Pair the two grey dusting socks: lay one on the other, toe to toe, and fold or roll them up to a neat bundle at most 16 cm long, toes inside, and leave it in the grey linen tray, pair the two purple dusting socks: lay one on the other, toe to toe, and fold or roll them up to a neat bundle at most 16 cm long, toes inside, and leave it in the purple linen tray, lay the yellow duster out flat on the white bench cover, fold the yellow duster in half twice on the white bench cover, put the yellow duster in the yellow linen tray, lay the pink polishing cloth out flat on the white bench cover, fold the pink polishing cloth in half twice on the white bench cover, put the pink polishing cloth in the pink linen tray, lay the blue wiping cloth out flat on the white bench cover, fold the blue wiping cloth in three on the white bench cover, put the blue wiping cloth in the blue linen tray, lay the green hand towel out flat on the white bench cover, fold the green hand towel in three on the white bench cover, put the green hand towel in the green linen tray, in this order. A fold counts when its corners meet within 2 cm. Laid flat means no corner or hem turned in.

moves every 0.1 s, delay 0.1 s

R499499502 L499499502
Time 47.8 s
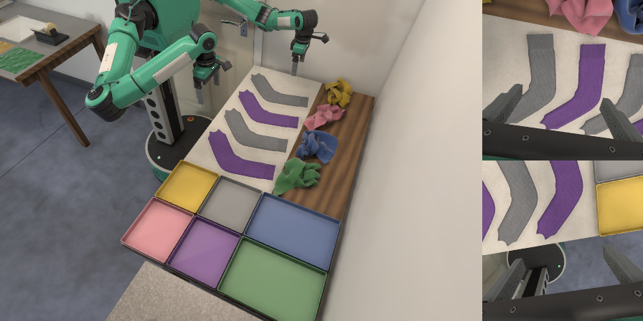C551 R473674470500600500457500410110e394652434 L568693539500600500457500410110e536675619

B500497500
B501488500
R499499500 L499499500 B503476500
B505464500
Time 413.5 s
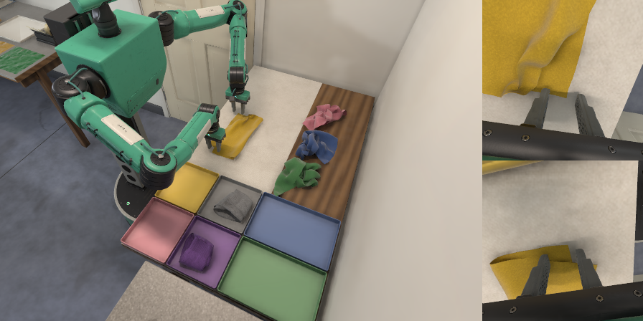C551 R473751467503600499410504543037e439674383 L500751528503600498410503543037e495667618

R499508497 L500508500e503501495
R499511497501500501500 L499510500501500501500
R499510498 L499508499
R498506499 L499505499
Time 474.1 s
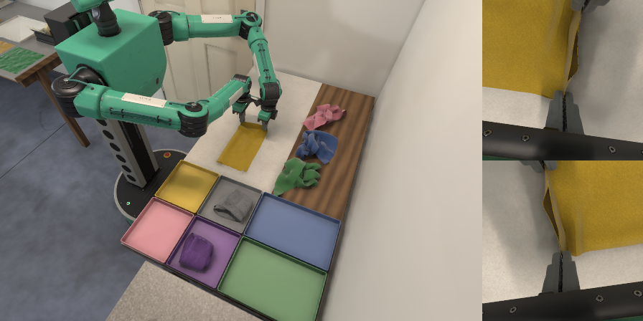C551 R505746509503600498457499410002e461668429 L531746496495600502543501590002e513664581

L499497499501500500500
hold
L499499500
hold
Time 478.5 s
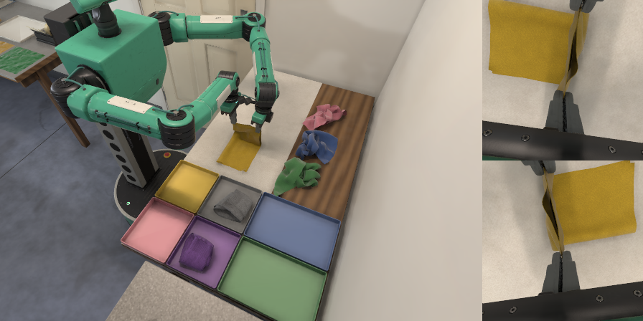C551 R495727486509600496457500410002e455653404 L522728473491599504543500590002e516657562

R494505490503499498500 L494504490504500498500
R493506487504499498500 L493505488504501498500
R491507484505499498500 L492507486505501498500
R490508483506500497500 L492509484506501497500
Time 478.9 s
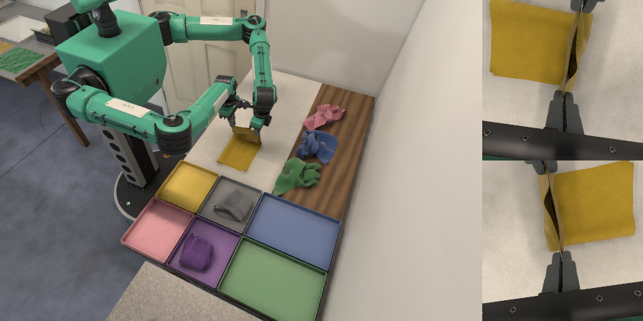C551 R494729482511599500458505409002e452655399 L520730470493599509543495590002e516657556

R490510482507500497500 L491510483506500496500
R489512481507499497500 L490511482507501496500
R490514480507499497500 L491513482507501496500
R491515479507499496500 L491514482507501496500e493505464
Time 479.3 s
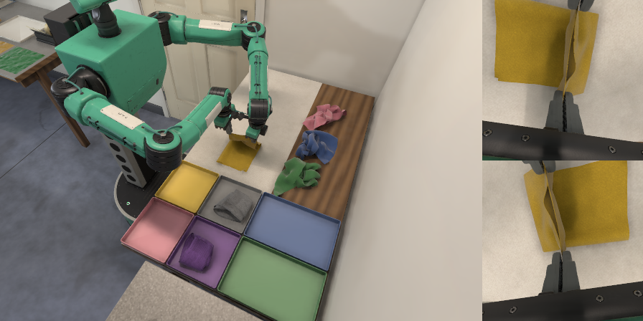C551 R489734474516598510460516410002e442661384 L516735462498598520544483588002e514659540

R491515480507499496500e475516472 L491514483507501496500e491505464
R491515481507499497500e475514474 L492513483507501497500e490507465
R493513484507500497500e476512478 L493512484506501497500
R493515486506500497500e478515481 L493515487506501497500
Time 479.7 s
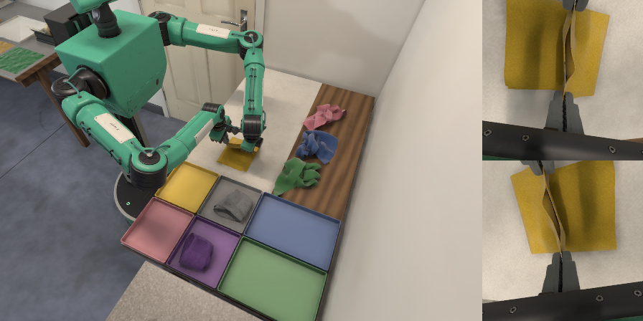C551 R487740466520596519461526411002e435665375 L514740455502596529544474586002e512660529

R494512488506499497500 L494511488505500497500
R494512490505499498500 L494511491504500497500
R496508492504500498500 L496507492503501498500
R496506495 L497506494503501498500
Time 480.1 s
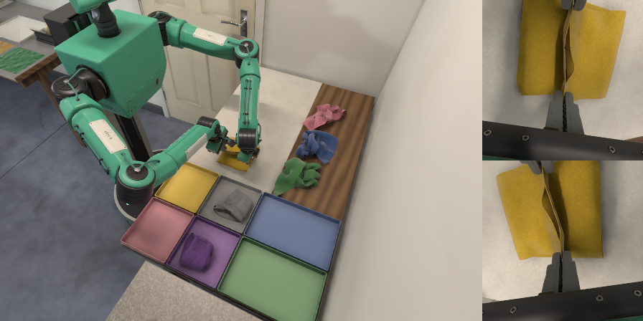C551 R484746461523593528463535414002e426671368 L511746450506593536543465583002e508664518

R497503497501500499500 L498503497
L499500500
R500499501
hold
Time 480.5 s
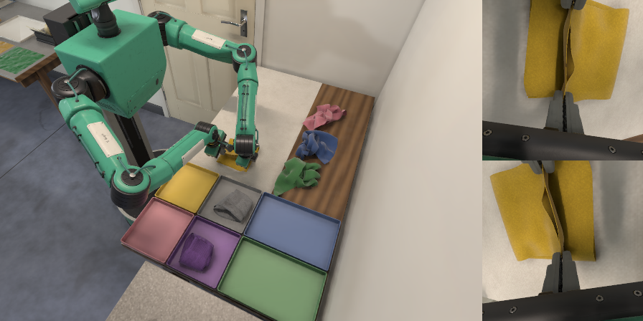C551 R483747459525592530464537415002e423672366 L511748448508592538543462582002e506665514

hold
hold
R500499501
R500499502 L500499502
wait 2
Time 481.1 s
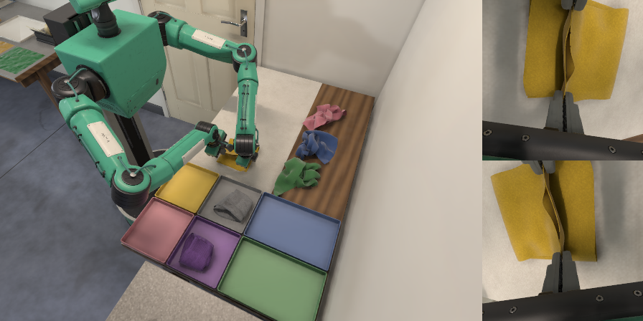C551 R484747459524592530464537415002e423672366 L511748448508592538543462582002e506665515

hold
R498500500501500500500 L498500500501500500500
R497501499502500499500 L496501498
R496502496502499499500 L494502495502500499500
R495502495503499499500 L493502494503500498500
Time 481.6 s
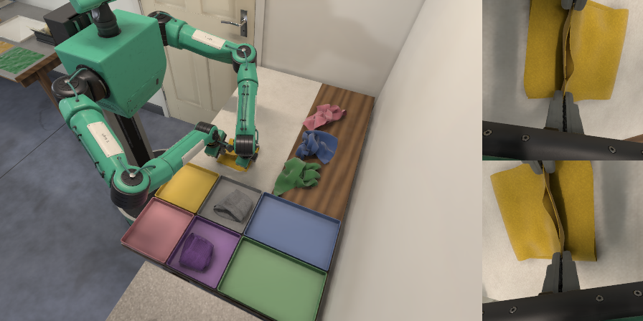C551 R483748459525592531464538415002e422673366 L510748448508592539543462582002e506665514

R494503495503500498500 L493503494504500498500
R494503495503500498500 L493503494503501498500
R494502495503499498500 L494503494503501499500
R495501495503499499500 L494502494503500499500
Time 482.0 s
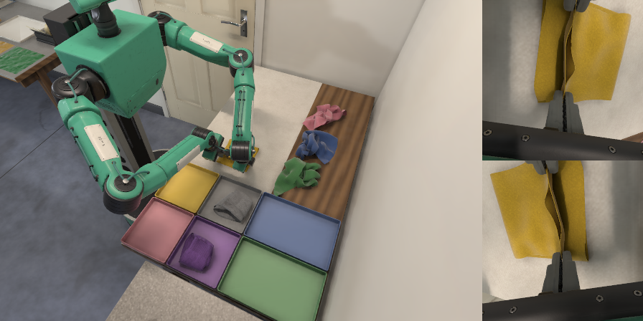C551 R481749456527590535466543417002e416674362 L507750444510589544543456579002e502667507

R495502496503500499500 L495502495502500499500
R496501498502500499500 L496501496501500498500
R498500500 L498500499501500499500
hold
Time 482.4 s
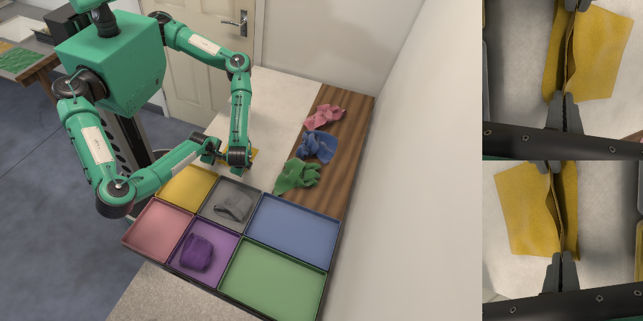C551 R479750454528588539467547418002e413675360 L506751442512588546542453578002e499669504

R500500501
hold
hold
hold
R499499500500500500514 L499499500500500500514
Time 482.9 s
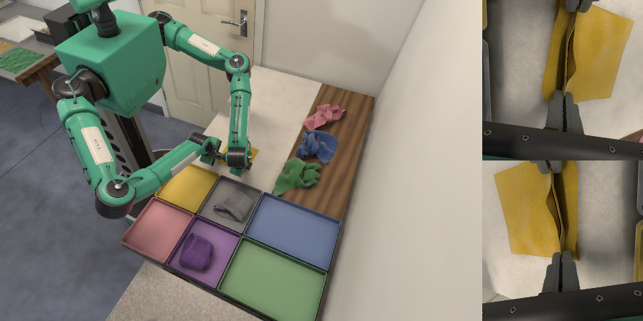C551 R479750454528588539467547418002e413675360 L506751442512588547542453578002e499669503

R498498499500500500518 L498498500500500500518
R498497499 L498497499
R498497499500500500510 L499497499500500500510
R499497498 L499498498
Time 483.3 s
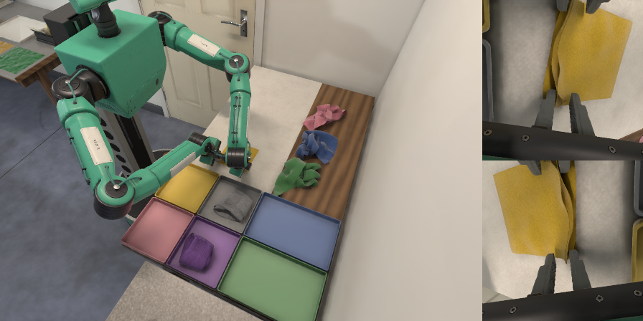C551 R479750454528588539467547418020e412675360 L505751441512587547542453578020e499669503

R499497498500500500503 L498497498500500500503
R498495497 L498495498
R496492497 L498492497499500500500
R495489496497500501500 L498489496497500501500
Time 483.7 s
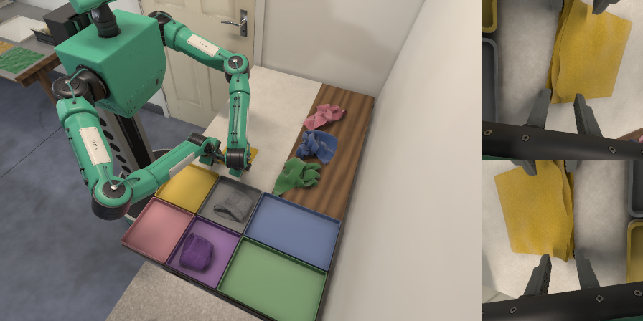C551 R478748452528588539467547418033e410674358 L505749440511587547542453577033e498668501

R494488496494501503505 L498486495494500502505
R494486497492501505500 L500485497491499503500
R494485500490501506503 L501484499489499504503e513490520
R494485503488501506500e524479512 L502484502487499505500e515490524
